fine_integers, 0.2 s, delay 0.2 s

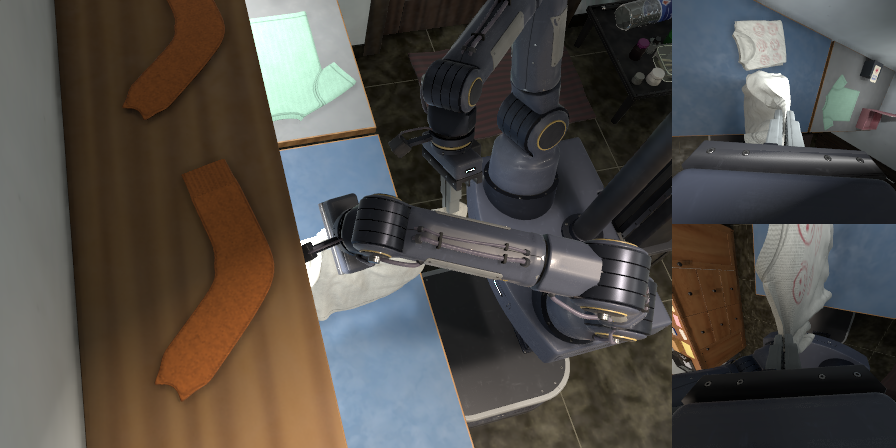R 335 -9 464, -6 42 -91, 12 -90 -42, 2. L 555 4 462, 18 -39 -90, 7 -91 40, 4. Base. Camera 724 431 1450, -17 -41 -90, -96 27 7
33507,-861,46396,-27033,-1860,376,223,55480,369,46153,27187,1438,2244,427,0,0,0

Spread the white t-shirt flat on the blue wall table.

33502,-860,46395,-27027,-1850,391,0,55508,367,46149,27170,1431,2258,0,-6,9,1
